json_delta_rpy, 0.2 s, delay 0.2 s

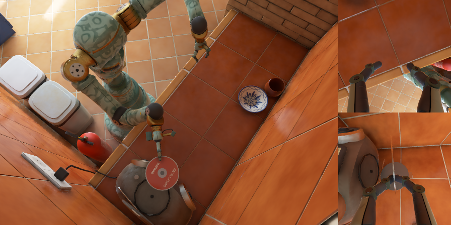R 536 -242 250, 69 -71 -13, 8 -10 99, 0, tips 0 -4 96, 0 3 96. L 400 241 158, 31 -15 -94, -42 -91 0, 37, tips 0 24 97, 0 -24 97. Camera 648 -319 1093, -21 26 -94, 80 60 -1

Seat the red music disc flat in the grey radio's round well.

{"right": {"position": {"x": -0.3, "y": -7.3, "z": -1.6}, "rotation": {"roll": 0.0, "pitch": 0.5, "yaw": -4.8}}}
